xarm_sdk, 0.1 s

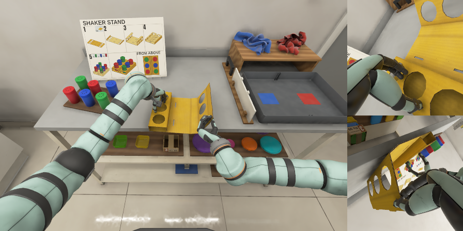R 514 -138 914, 95 -32 4, 33 93 -16, 0, tips 17 33 104, 17 43 104, 4 38 103. L 630 60 868, 0 0 -100, -90 45 0, 54, tips 11 -7 105, 18 -74 105, 4 -73 105. Base. Head 0 42. Camera 137 -2 1369, 66 0 -75, 0 -100 0
right.set_servo_cartesian([514.2, -137.7, 913.6, -74.5, 80.6, -93.5])
right.set_gripper_position(0)
right.move_thumb(16.9, 33.3, 103.8)
right.move_index(17.4, 43.0, 104.4)
right.move_middle(3.5, 38.1, 102.8)
left.set_servo_cartesian([629.5, 59.8, 867.9, -180.0, 0.0, -116.5])
left.set_gripper_position(573)
left.move_thumb(11.4, -6.7, 104.7)
left.move_index(17.9, -74.0, 105.5)
left.move_middle(3.6, -73.4, 104.9)
base.move(0.0, 0.0, 0.0)
head.move(-0.1, 42.0)

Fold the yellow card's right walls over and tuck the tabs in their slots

right.set_servo_cartesian([517.2, -120.2, 921.1, -74.9, 66.7, -94.2])
right.set_gripper_position(2)
right.move_thumb(17.9, 71.1, 77.9)
right.move_index(15.3, 19.2, 89.4)
right.move_middle(4.6, 30.0, 98.1)
left.set_servo_cartesian([628.5, 60.8, 857.1, -180.2, 0.0, -116.4])
left.set_gripper_position(613)
left.move_thumb(12.5, -4.6, 104.7)
left.move_index(18.1, -74.3, 105.5)
left.move_middle(3.6, -74.1, 104.8)
base.move(0.0, -0.1, 0.0)
